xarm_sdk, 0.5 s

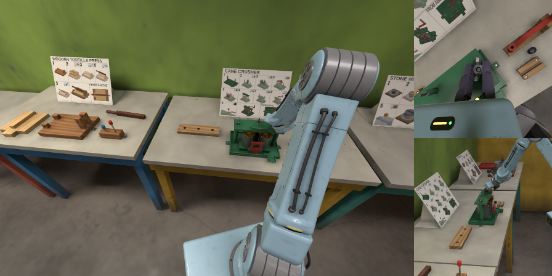R 535 -329 167, 52 -54 -66, -73 -69 -1, 16. Base. Camera 19 166 695, 69 -16 -71, -22 -97 0
arm.set_servo_cartesian([535.4, -328.6, 167.5, -179.4, -48.7, -47.2])
arm.set_gripper_position(194)
base.move(0.0, 0.0, 0.0)

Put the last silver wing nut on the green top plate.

arm.set_servo_cartesian([535.4, -329.4, 166.5, -179.4, -48.7, -47.5])
arm.set_gripper_position(361)
